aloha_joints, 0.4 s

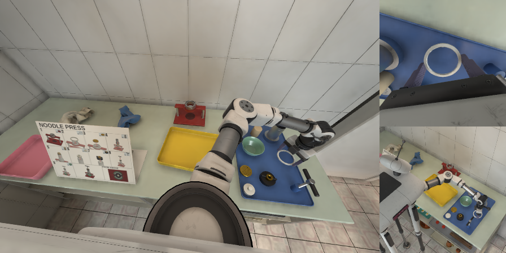R joints 16 90 105 75 -94 -75 -29, 611 -478 849, 0 0 -100, -88 -47 0, 86. Torso joints 687. Base. Camera 246 8 1474, 64 7 -77, 11 -99 0
[0.271, 1.577, 1.836, 1.318, -1.644, -1.317, -0.502, 0.78, 0.687, 0.000, 0.000, 0.000]

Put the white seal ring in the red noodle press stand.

[0.264, 1.599, 1.812, 1.327, -1.659, -1.348, -0.501, 0.72, 0.688, 0.000, 0.000, 0.000]
